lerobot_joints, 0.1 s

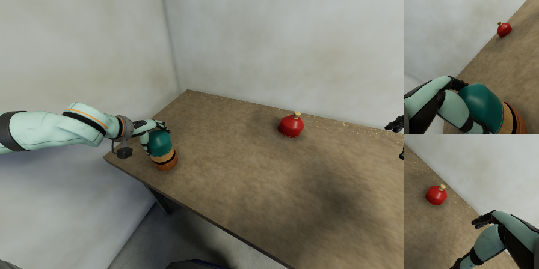R joints 120 104 -89 124 -128 94 -140, 478 -354 200, 0 1 -100, 93 -38 0, 81, tips 13 -10 103, 18 89 104, 3 89 105. L joints 90 103 -74 141 78 -54 73, 454 237 116, 15 -8 -99, -93 32 -17, 80, tips 13 5 104, 18 -89 104, 3 -85 106. Torso joints 176. Base. Head 12 32. Camera 192 19 435, 69 18 -70, 20 -98 -4
{"right_j1.pos": 120.2, "right_j2.pos": 104.0, "right_j3.pos": -89.2, "right_j4.pos": 123.8, "right_j5.pos": -128.1, "right_j6.pos": 94.4, "right_j7.pos": -139.6, "right_grip.pos": 100, "right_thumb_x.pos": 12.6, "right_thumb_y.pos": -10.3, "right_thumb_z.pos": 103.3, "right_index_x.pos": 17.8, "right_index_y.pos": 89.0, "right_index_z.pos": 104.3, "right_middle_x.pos": 3.4, "right_middle_y.pos": 89.5, "right_middle_z.pos": 105.3, "left_j1.pos": 90.4, "left_j2.pos": 103.3, "left_j3.pos": -74.0, "left_j4.pos": 140.9, "left_j5.pos": 78.0, "left_j6.pos": -53.6, "left_j7.pos": 72.6, "left_grip.pos": 99, "left_thumb_x.pos": 12.7, "left_thumb_y.pos": 5.5, "left_thumb_z.pos": 104.4, "left_index_x.pos": 18.5, "left_index_y.pos": -88.7, "left_index_z.pos": 104.3, "left_middle_x.pos": 2.7, "left_middle_y.pos": -84.8, "left_middle_z.pos": 105.6, "t1.pos": 176.1, "forward.pos": 0.0, "left.pos": 0.0, "turn_left.pos": 0.0, "pan.pos": 12.1, "tilt.pos": 32.3}

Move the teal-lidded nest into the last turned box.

{"right_j1.pos": 120.2, "right_j2.pos": 104.0, "right_j3.pos": -89.2, "right_j4.pos": 123.8, "right_j5.pos": -128.1, "right_j6.pos": 94.4, "right_j7.pos": -139.6, "right_grip.pos": 100, "right_thumb_x.pos": 12.6, "right_thumb_y.pos": -10.2, "right_thumb_z.pos": 103.3, "right_index_x.pos": 17.8, "right_index_y.pos": 89.0, "right_index_z.pos": 104.3, "right_middle_x.pos": 3.4, "right_middle_y.pos": 89.4, "right_middle_z.pos": 105.3, "left_j1.pos": 89.0, "left_j2.pos": 102.5, "left_j3.pos": -74.5, "left_j4.pos": 140.7, "left_j5.pos": 75.4, "left_j6.pos": -52.6, "left_j7.pos": 73.7, "left_grip.pos": 80, "left_thumb_x.pos": 14.4, "left_thumb_y.pos": -27.6, "left_thumb_z.pos": 105.4, "left_index_x.pos": 16.8, "left_index_y.pos": -61.9, "left_index_z.pos": 107.8, "left_middle_x.pos": 3.9, "left_middle_y.pos": -71.9, "left_middle_z.pos": 105.4, "t1.pos": 176.1, "forward.pos": 0.0, "left.pos": 0.1, "turn_left.pos": 0.0, "pan.pos": 12.1, "tilt.pos": 32.3}
